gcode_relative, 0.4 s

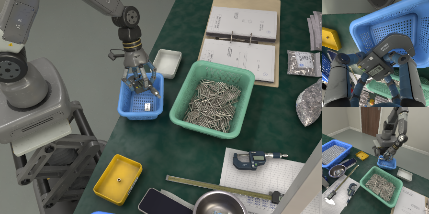R 369 -132 133, -6 -39 -92, 100 -2 -6, 56, tips 0 -36 123, 30 0 122, 0 33 122, -27 0 122. Camera 149 -791 863, 24 58 -78, 88 -47 -7

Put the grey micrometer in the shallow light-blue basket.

G91 G1 X-3.2 Y26.4 Z-6.8 A-1.4 B-0.3 C-3.2 S40.7
